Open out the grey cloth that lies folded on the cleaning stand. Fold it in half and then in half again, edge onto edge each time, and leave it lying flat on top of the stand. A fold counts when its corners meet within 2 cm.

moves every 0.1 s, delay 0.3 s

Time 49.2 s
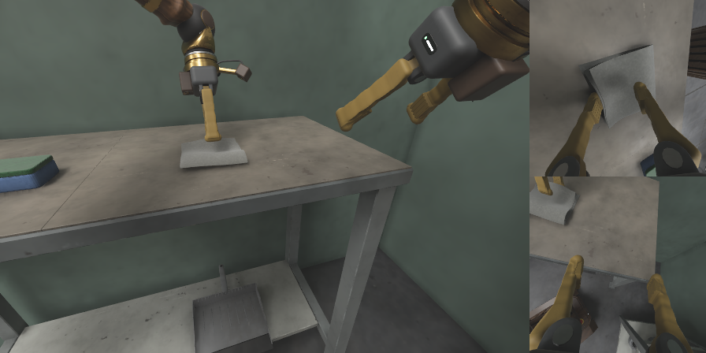C527 R538518326480571568596500529100e605474238 L472536361511594467527465410058e426453318

L502467488517500506500
L505464479513500505500
L508463466
L511466458
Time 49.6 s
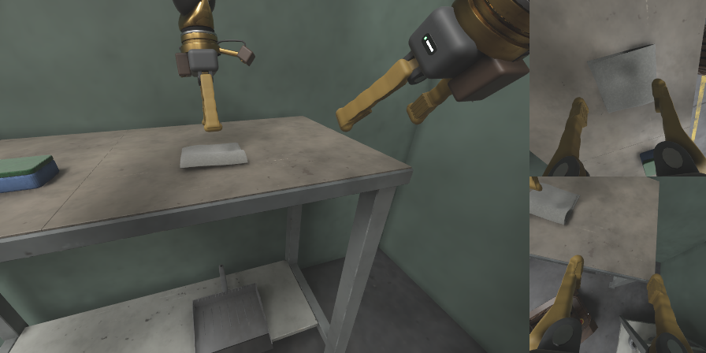C527 R538518326480571568596500529100e605474238 L473529361504599489528488405100e422441312

L508477466
L504488480
hold
hold
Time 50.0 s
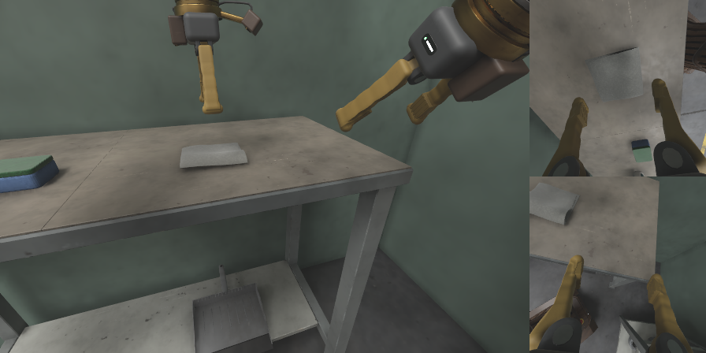C527 R538518326480571568596500529100e605474238 L476516350500600501529501404100e420427303

L499499498500500500500
hold
L499499498
hold
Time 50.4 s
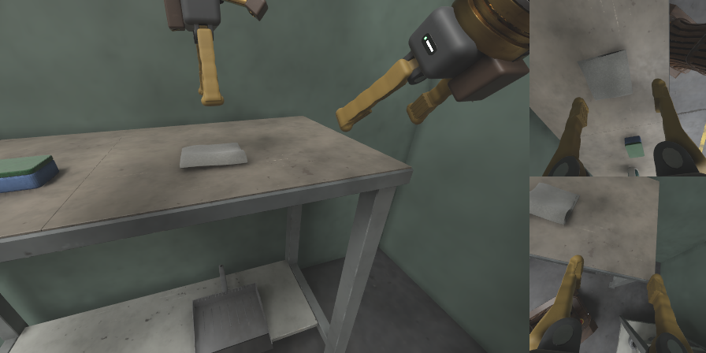C527 R538518326480571568596500529100e605474238 L477514348500600500529500404100e420426302

hold
hold
hold
hold
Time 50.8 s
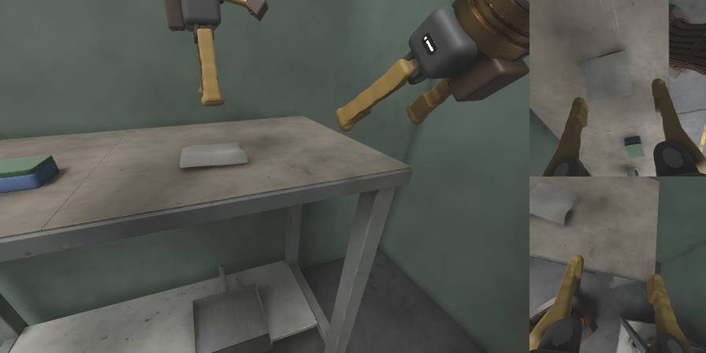C527 R538518326480571568596500529100e605474238 L477514347500600500529500404100e420426302

hold
hold
hold
hold
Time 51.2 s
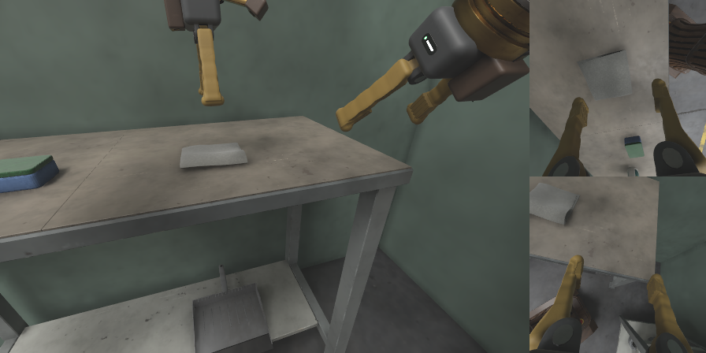C527 R538518326480571568596500529100e605474238 L477514347500600500529500404100e420426302

hold
hold
hold
hold
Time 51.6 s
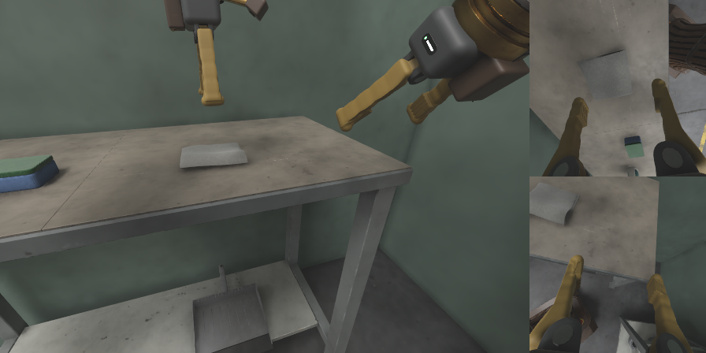C527 R538518326480571568596500529100e605474238 L477514347500600500529500404100e420426302

hold
hold
hold
hold
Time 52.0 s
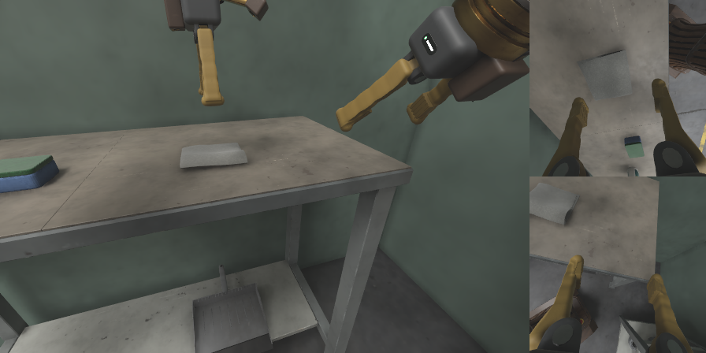C527 R538518326480571568596500529100e605474238 L477514347500600500529500404100e420426302

done
